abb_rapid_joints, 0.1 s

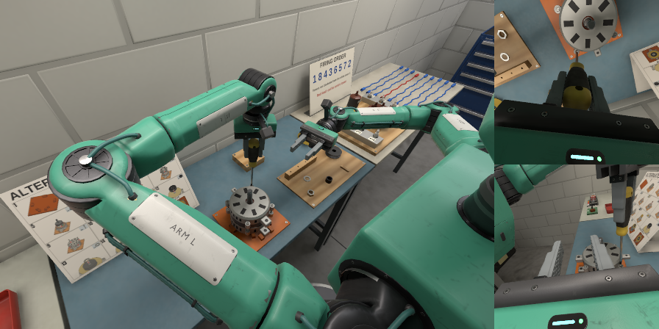R joints 67 58 -75 121 -20 41 96, 435 -64 238, -21 98 -5, 98 21 0, 42. L joints 107 28 -92 107 -75 91 -131, 513 58 239, 2 0 -100, 50 87 1, 31. Torso joints 637. Base. Camera 112 369 700, 57 -41 -71, -58 -82 1
T_ROB_R: MoveAbsJ [66.9,58.4,-75.3,121.3,-19.7,41.3,96.3], vmax, fine, tool0;
T_ROB_R: g_MoveTo 42.4;
T_ROB_L: MoveAbsJ [107.4,27.7,-92.4,107.0,-74.8,90.9,-130.8], vmax, fine, tool0;
T_ROB_L: g_MoveTo 31.4;
Set_torso [637.0];
Set_base [0.0,0.0,0.0];

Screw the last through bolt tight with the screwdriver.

T_ROB_R: MoveAbsJ [67.0,58.5,-75.3,121.4,-19.6,41.3,96.3], vmax, fine, tool0;
T_ROB_L: MoveAbsJ [108.2,27.5,-92.7,106.8,-74.0,90.8,-133.4], vmax, fine, tool0;
T_ROB_L: g_MoveTo 0.4;
Set_base [0.0,-0.1,0.0];
